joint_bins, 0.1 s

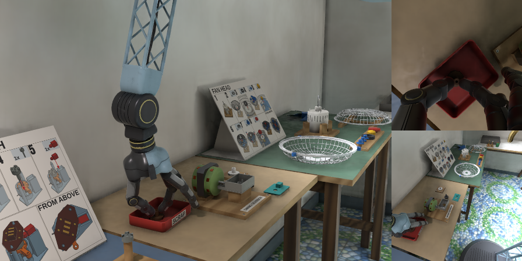R joints 8 81 16 96 -91 30 -147, 643 -4 38, 3 -24 -97, -62 -76 17, 8, tips 0 -17 175, 30 95 176, 0 14 178, -30 95 176. Torso joints 869. Camera -22 808 480, 54 -81 -23, -84 -55 -2

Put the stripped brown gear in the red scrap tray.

128 128 128 128 128 128 128 0 128 125 129 128 128 128 128 133 130 128 128 128 128
